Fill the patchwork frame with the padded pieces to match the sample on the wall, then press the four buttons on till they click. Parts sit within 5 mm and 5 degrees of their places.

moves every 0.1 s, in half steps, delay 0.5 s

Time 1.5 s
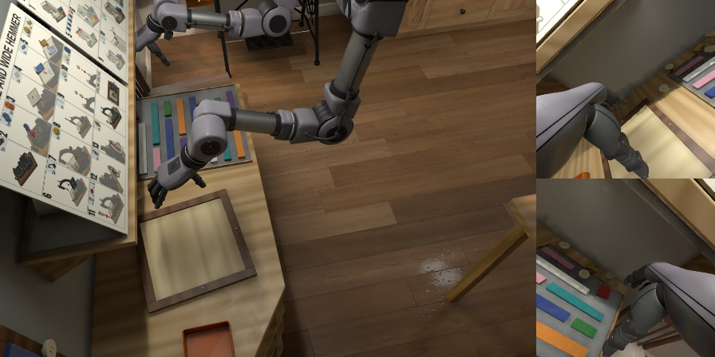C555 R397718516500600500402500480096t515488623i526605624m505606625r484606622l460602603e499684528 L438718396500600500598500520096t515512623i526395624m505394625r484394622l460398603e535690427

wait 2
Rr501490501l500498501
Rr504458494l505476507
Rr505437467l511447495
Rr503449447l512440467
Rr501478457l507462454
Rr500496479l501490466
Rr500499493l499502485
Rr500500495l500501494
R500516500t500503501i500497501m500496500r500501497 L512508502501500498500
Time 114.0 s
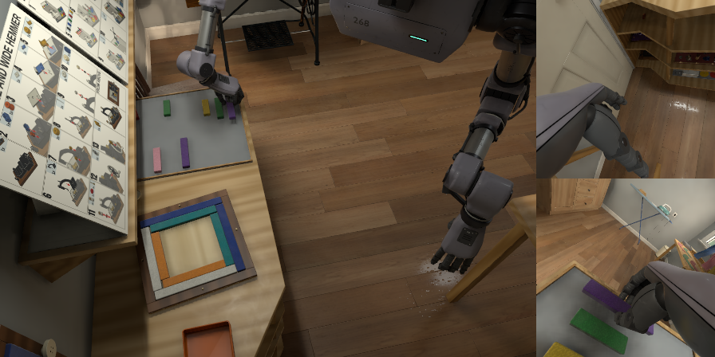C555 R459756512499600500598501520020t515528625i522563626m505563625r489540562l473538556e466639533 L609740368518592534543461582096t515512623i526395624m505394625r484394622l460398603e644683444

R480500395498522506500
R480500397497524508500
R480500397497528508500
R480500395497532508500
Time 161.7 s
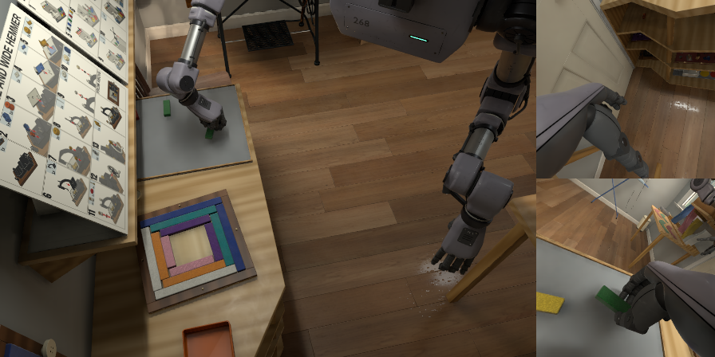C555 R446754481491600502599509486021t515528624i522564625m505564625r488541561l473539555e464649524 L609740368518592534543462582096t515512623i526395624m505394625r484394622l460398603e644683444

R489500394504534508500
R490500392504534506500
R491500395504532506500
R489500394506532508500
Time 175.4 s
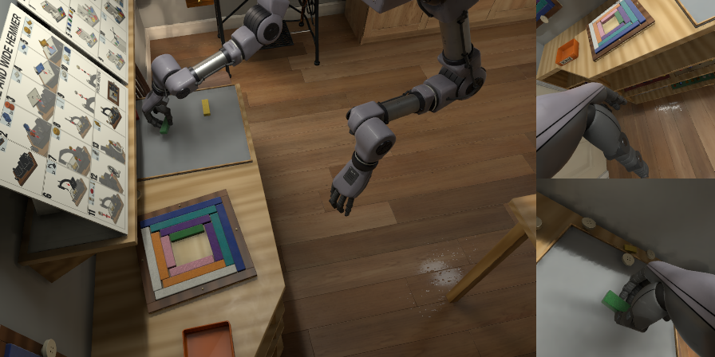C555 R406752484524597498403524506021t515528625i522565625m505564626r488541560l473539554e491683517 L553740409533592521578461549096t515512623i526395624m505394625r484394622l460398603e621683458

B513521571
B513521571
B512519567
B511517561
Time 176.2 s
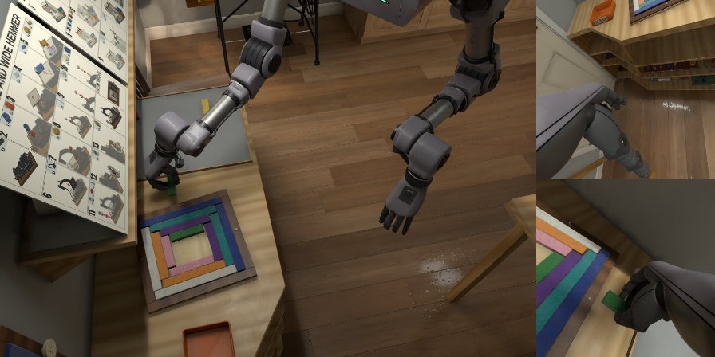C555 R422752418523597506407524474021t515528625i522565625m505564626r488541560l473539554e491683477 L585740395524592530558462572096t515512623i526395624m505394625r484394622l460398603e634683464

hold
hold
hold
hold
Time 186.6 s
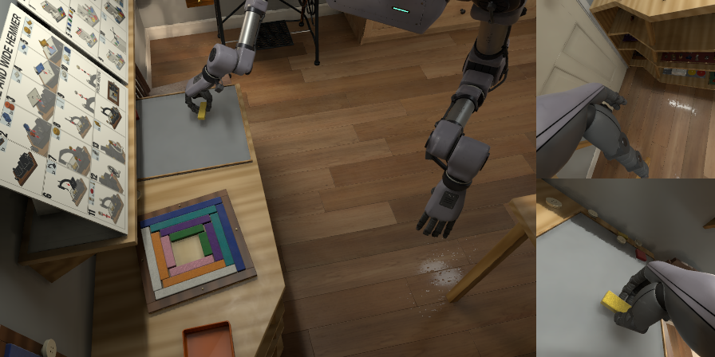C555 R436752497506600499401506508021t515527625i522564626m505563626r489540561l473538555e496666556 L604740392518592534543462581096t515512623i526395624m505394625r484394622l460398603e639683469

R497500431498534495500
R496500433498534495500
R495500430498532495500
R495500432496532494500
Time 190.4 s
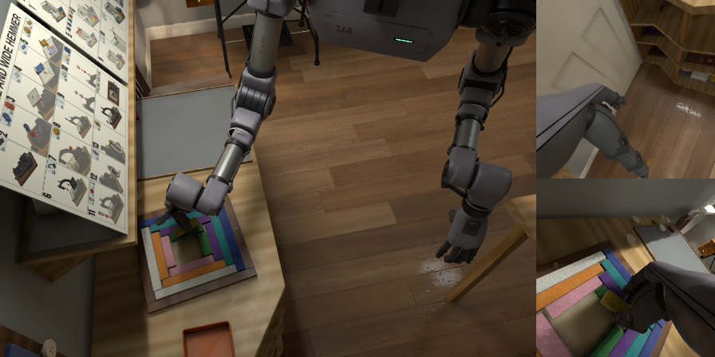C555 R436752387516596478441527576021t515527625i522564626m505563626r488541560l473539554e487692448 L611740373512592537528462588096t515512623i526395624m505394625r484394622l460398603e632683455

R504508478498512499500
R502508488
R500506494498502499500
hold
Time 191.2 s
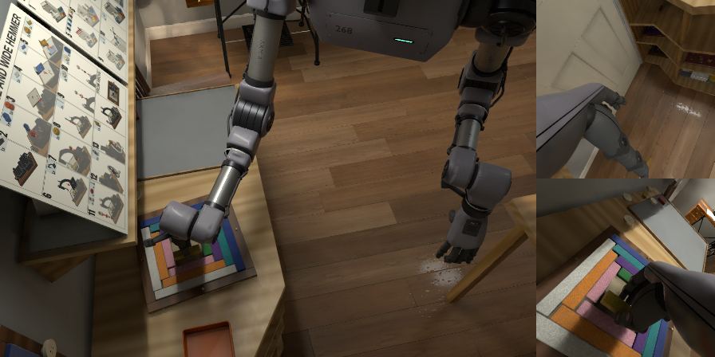C555 R438755370512595470465532588021t515527625i522564626m505563626r488541560l473539554e486687429 L611740373512592537528462588096t515512623i526395624m505394625r484394622l460398603e632683455

hold
R499504504496498499500
R498508506492498497500
R498514506
R499518502
R501518498497500501500
R501518496
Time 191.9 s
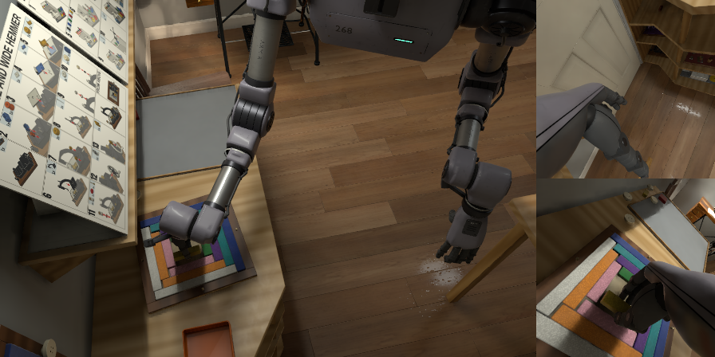C555 R438755370512594469465533588021t515527625i522564626m505563626r488541560l473539554e486687429 L611740373512592537528462588096t515512623i526395624m505394625r484394622l460398603e633683455

R503514497
R501508496t500504499i500498499m500498499
Rt500501500i500499500m500499500
Rt500499500i500501500m500501500
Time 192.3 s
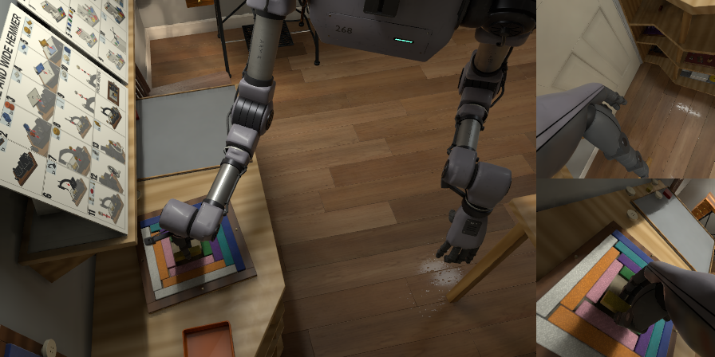C555 R438758371513593466465536586021t515527625i522564626m505563626r488541560l473539554e486687431 L611740373512592537528462588096t515512623i526395624m505394625r484394622l460398603e633683455

hold
Rt500499500i500501500m500501500
Rt500499500i500501500m500501500
Rt500497500i500503500m500503500
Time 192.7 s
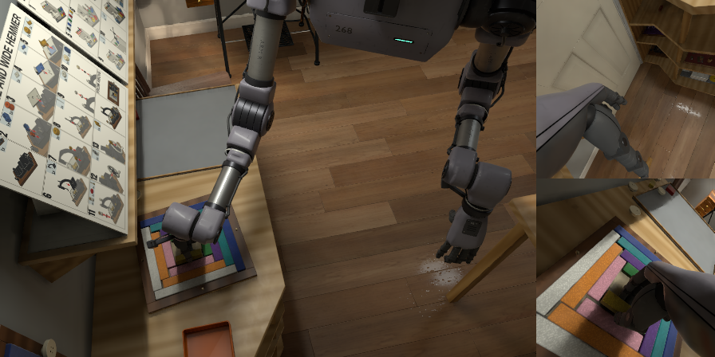C555 R438761370513593465465537586021t515527625i522564625m505563626r488541560l473539554e486687430 L611740373512592537528462588096t515512623i526395624m505394625r484394622l460398603e632683455

Rt500496500i501506500m500506500r500500502l500499502
Rt500498500r500499504l500499503
Rr500499504l500499504
Rr500499503
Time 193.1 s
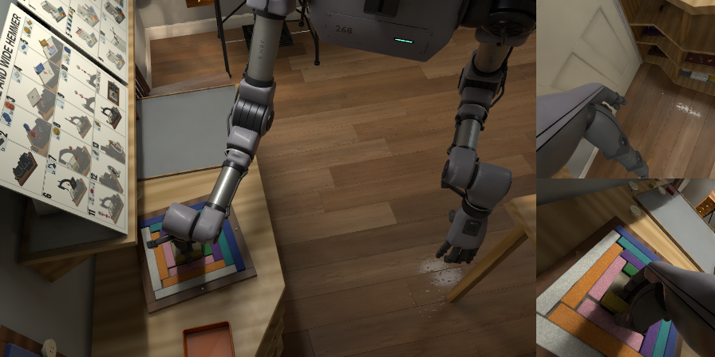C555 R438761370513593465465537586023t515526625i522565626m505564626r488541560l473539554e486687430 L611740373512592537528462588096t515512623i526395624m505394625r484394622l460398603e632683455

Rr500500502l500500502
R501500498i500502500
R505498487r500500501l500500501
R508496477i500502500
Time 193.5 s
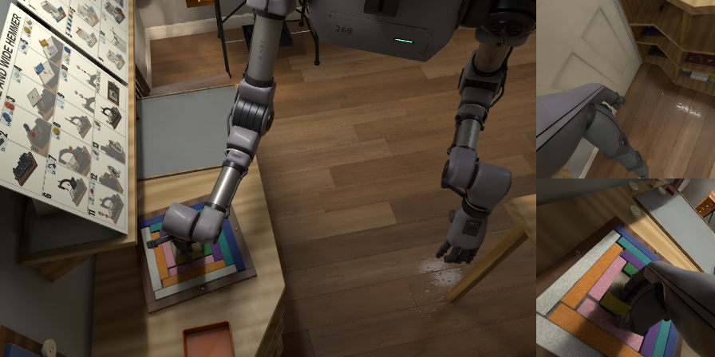C555 R438761370513593465465537586031t515523625i522569625m505569626r489541562l473538556e486687430 L611740373512592537528462588096t515512623i526395624m505394625r484394622l460398603e633683455

R508496477
Ri500499500
R500500506m500498499
R494498517
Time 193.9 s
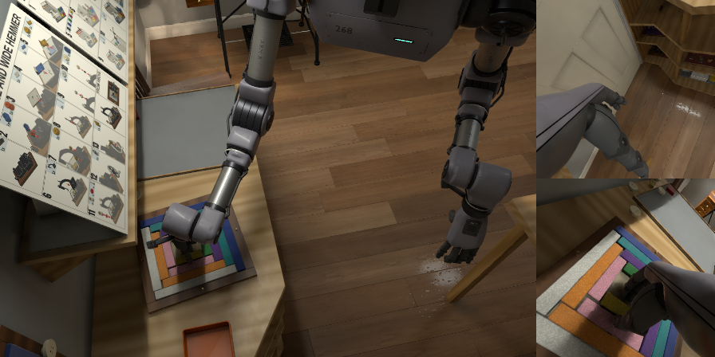C555 R438761370513593466465537586032t515523625i523570625m505570626r489540566l473538559e486687430 L611740373512592537528461588096t515512623i526395624m505394625r484394622l460398603e633683455

R493488519i500498500m500498499
R496478511
R499484504m500501500
Rm500501500
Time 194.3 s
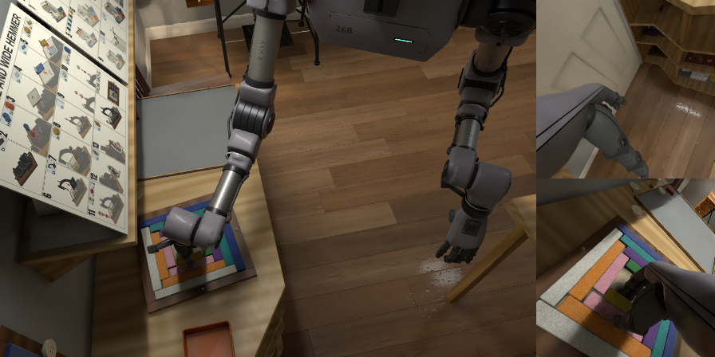C555 R439760367513593466465536586034t515523625i523572626m505572626r489540566l473538559e487686427 L611740373512592537529461588096t515512623i526395624m505394625r484394622l460398603e632683455

hold
hold
R488494517503500503500i500501500
R474488537506500506500
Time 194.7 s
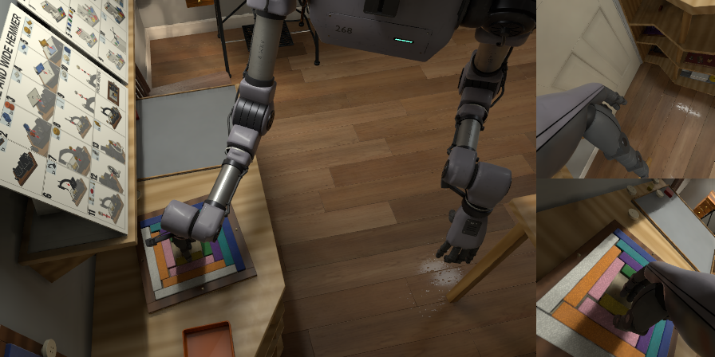C555 R438757370513593465465537586032t515523625i523570625m505570625r489540566l473538559e486687431 L611740373512592537528461588096t515512623i526395624m505394625r484394622l460398603e633683455

R459486555509500510500
R452488570512502513500
R450490569512502513500
R456494565510500512500
R466498547507500509500
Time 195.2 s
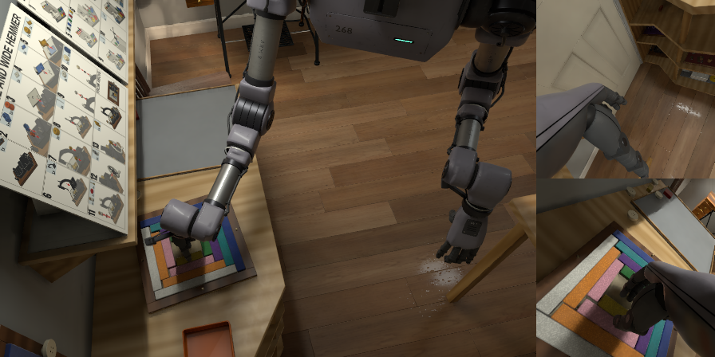C555 R437757371512593466464536586032t515523625i523570625m505571625r489540566l473538559e486688432 L611740373512592537528462588096t515512623i526395624m505394625r484394622l460398603e633683455

R478500531504500506500
R489500513503500503500
R496500505
hold
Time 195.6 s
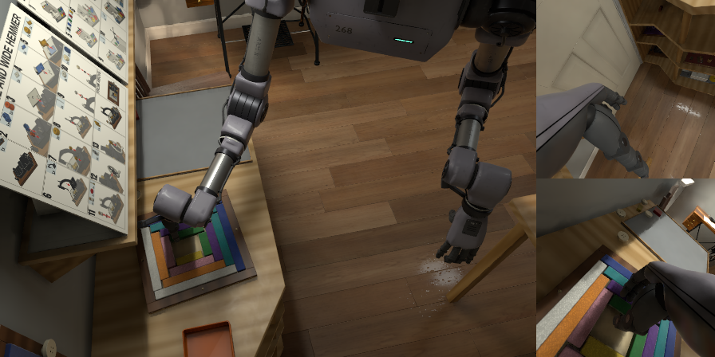C555 R427754385503596474463525589033t515523625i523571625m505571625r489540566l473538559e482689441 L611740373512592537529461588096t515512623i526395624m505394625r484394622l460398603e633683455

hold
hold
Rt500497500i501505501m500496498
Rt499486501i501516502m500483487
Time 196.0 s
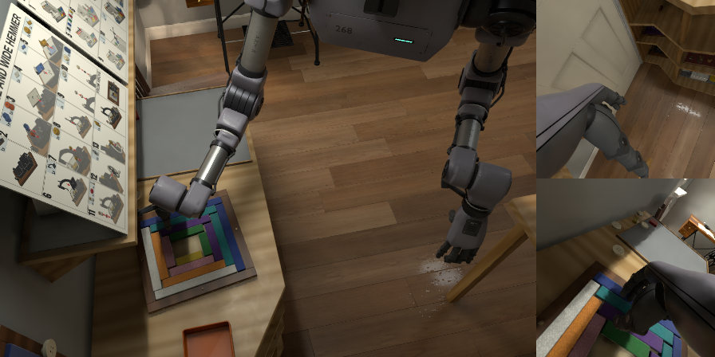C555 R421754393498598478461520590033t515523625i523571625m505571625r489540566l473538559e479689446 L611740373512592537528461588096t515512623i526395624m505394625r484394622l460398603e633683455

Rt500474501i503526501m500474469
Rt500470498i503527498m500478460
Rt501479497i502518497m500491469
Rm500499481
hold
Rm500500495
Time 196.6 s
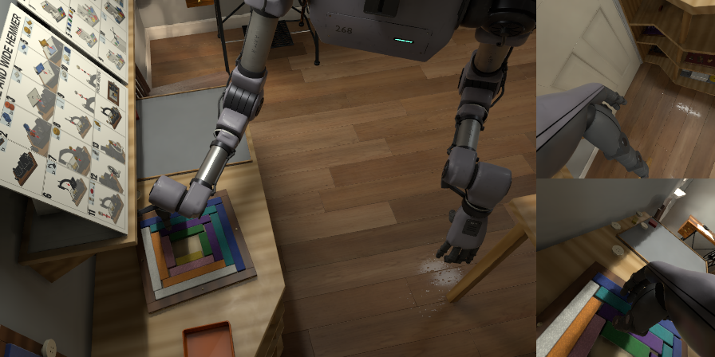C555 R421754393498598478461520590037t515519625i523577627m505564621r489540566l473538559e479689446 L611740373512592537528462588096t515512623i526395624m505394625r484394622l460398603e632683455

R499500504t500502501i500498501
R487502519t500505501i500494501m500500499
R473504539501500503500t499509501i499491500
R458502559502500505500t500511501i499490500
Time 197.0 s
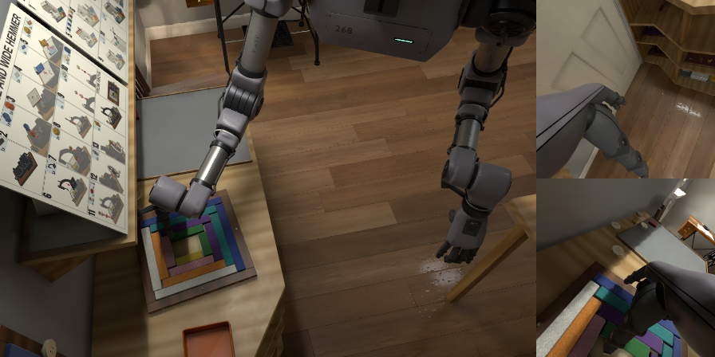C555 R421754393498598478461520590069t515489623i526604625m505544579r489540566l473538559e479689446 L611740373512592537528462588096t515512623i526395624m505394625r484394622l460398603e632683455

R446500574502500505500t500511500i499491499
R441500581502500505500i499491500
R444500580502500505500i500495500
R444500580502500507500t500501498i500495500
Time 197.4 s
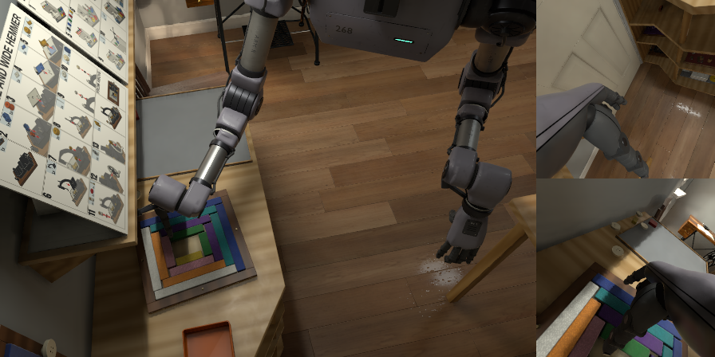C555 R420754395498598478461520590067t515490624i525601626m505544574r489540566l473538559e478689448 L611740373512592537528462588096t515512623i526395624m505394625r484394622l460398603e633683455

R441500581502500507500t500503500
R443500582502500505500t500505500
R443498582502500505500t500503500i500497500
R444498580502500505500t500505500i500495500m500500498r500500498l500500498
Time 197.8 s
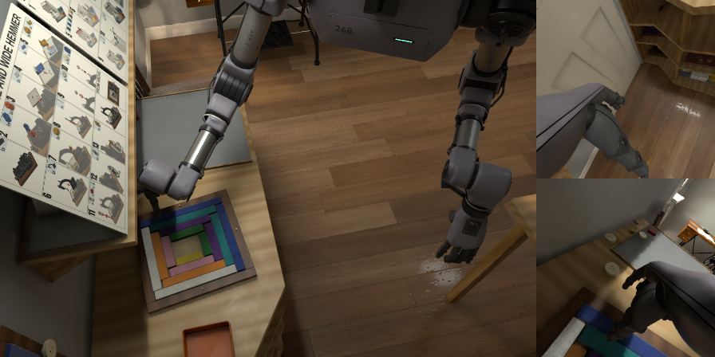C555 R409754409495598480461516590046t515504626i524588625m505544574r489540566l473538559e471688460 L611740373512592537529461588096t515512623i526395624m505394625r484394622l460398603e633683455

R442500579502500505500t500501500i500500501m500499500r500500501l500500501
R444500578502500505500i500499500m500500501r500500501l500500501
R444500578504500508500t499500500i500502500m500500501r500500501
R444500580504500508500
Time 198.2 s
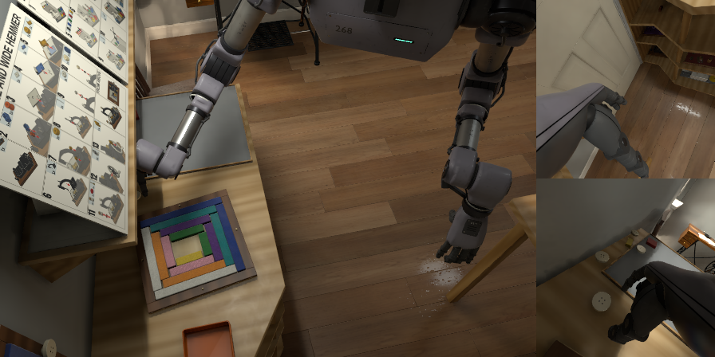C555 R396754427490598481460513591042t515507624i524583625m505544574r489540566l473538559e462682474 L611740373512592537529462588096t515512623i526395624m505394625r484394622l460398603e633683455

R444500580502500505500
R443498582502500505500i500501500
R444498578502500507500
R452502570502500507500
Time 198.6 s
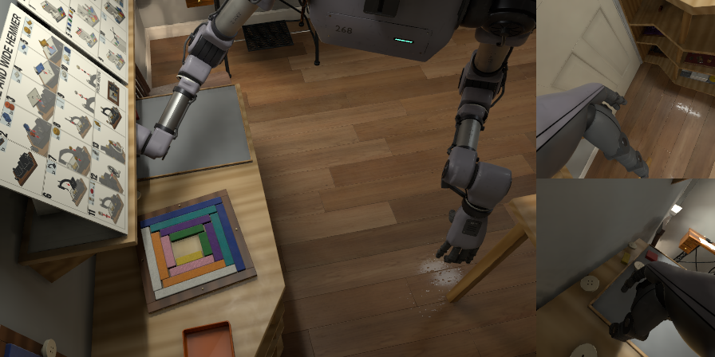C555 R383754445487598483459510591038t515510624i524581626m505543574r489540566l473538559e454674484 L611740373512592537529462588096t515512623i526395624m505394625r484394622l460398603e633683455

R457506561502500505500
R469508544
R478510531501500503500
R489510517
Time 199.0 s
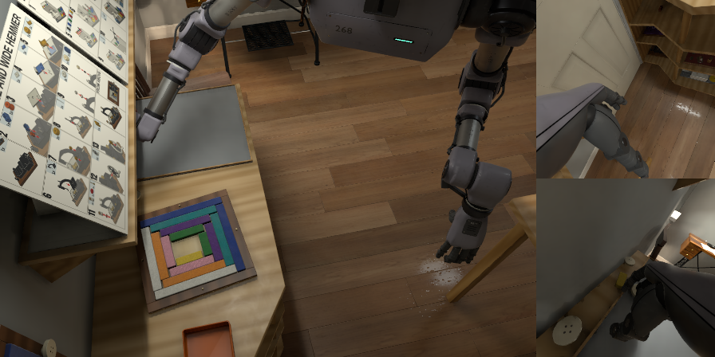C555 R371754463482597485459506591038t515510624i524582626m505544574r489540566l473538560e449668489 L611740373512592537529462588096t515512623i526395624m505394625r484394622l460398603e633683455

R496508505
hold
R500502500
hold
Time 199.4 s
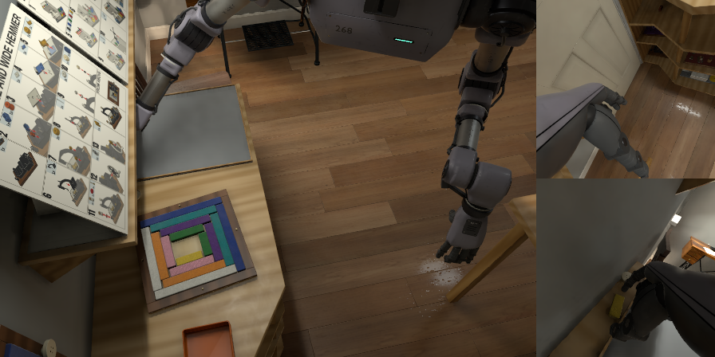C555 R361755476479597486459504591038t515510624i524583626m505544574r489540566l473538560e447666489 L611740373512592537528462588096t515512623i526395624m505394625r484394622l460398603e633683455

hold
R500520500502502501500
R500540500502504501500
R503538497
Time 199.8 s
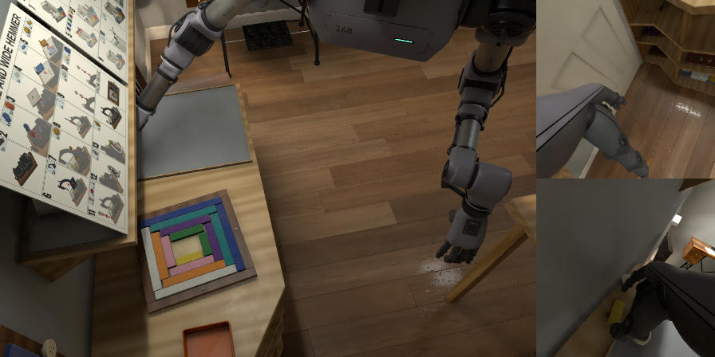C555 R359757478478597486459504591038t515510624i524583626m505544574r489540566l473538560e447667486 L611740373512592537528462588096t515512623i526395624m505394625r484394622l460398603e632683455

R503524499
R500512500
hold
R500500500
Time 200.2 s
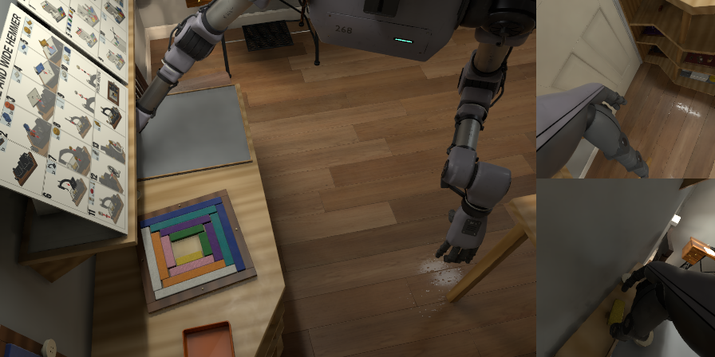C555 R359761478478597487460503592038t515510624i524583626m505544574r489540566l473538560e448671479 L611740373512592537528462588096t515512623i526395624m505394625r484394622l460398603e632683455

Rt501501500i500498500
Rt500504500i499495500
hold
Rt500504500i500495500
